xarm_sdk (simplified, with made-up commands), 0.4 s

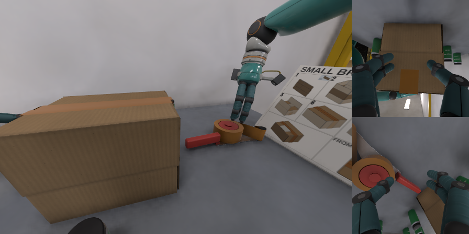R 542 -190 913, -27 20 -94, -86 39 33, 66, tips 0 -42 146, 12 41 146, -12 41 147. L 406 318 915, 11 -81 -58, 99 14 0, 66, tips 0 42 145, 12 -41 146, -12 -41 146. Base. Head 0 26. Camera 200 0 1073, 90 0 -44, 0 -100 0
right.set_servo_cartesian([542.4, -190.2, 913.3, 160.7, 4.1, -115.5])
right.set_gripper_position(443)
right.move_thumb(0.0, -41.9, 145.7)
right.move_index(11.5, 40.9, 146.2)
right.move_middle(-11.5, 40.8, 146.6)
left.set_servo_cartesian([405.6, 318.1, 914.6, -179.6, 54.8, 98.2])
left.set_gripper_position(446)
left.move_thumb(0.0, 42.4, 145.4)
left.move_index(11.5, -41.0, 146.2)
left.move_middle(-11.5, -40.8, 146.2)
base.move(0.0, 0.0, 0.0)
head.move(-0.1, 25.9)

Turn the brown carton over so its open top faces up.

right.set_servo_cartesian([536.9, -158.4, 916.3, 147.7, -2.6, -141.2])
right.set_gripper_position(447)
right.move_thumb(0.0, -42.2, 145.7)
right.move_index(11.5, 40.4, 146.2)
right.move_middle(-11.5, 40.6, 146.5)
left.set_servo_cartesian([405.6, 317.9, 914.8, -179.6, 54.9, 98.1])
left.set_gripper_position(444)
left.move_thumb(0.0, 41.6, 145.4)
left.move_index(11.5, -40.5, 146.2)
left.move_middle(-11.5, -40.3, 146.2)
base.move(-0.1, -0.2, 0.0)
